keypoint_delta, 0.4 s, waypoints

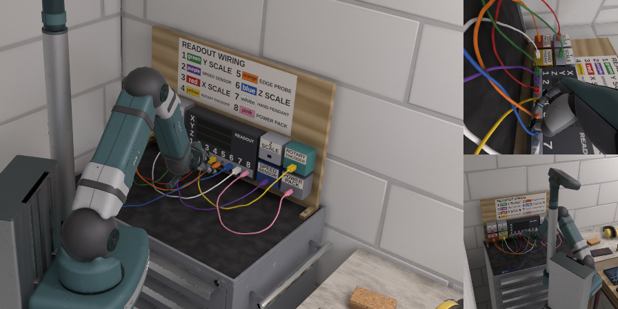R 6 1041 1827, 62 66 41, -30 -28 91, 3, tips 15 25 124, 23 47 121, 5 40 64. Base. Camera 1118, 3 48 88, 100 -6 0

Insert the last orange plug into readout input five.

R500500501502501495500499503t500499500i499500501m500500501 B500500500
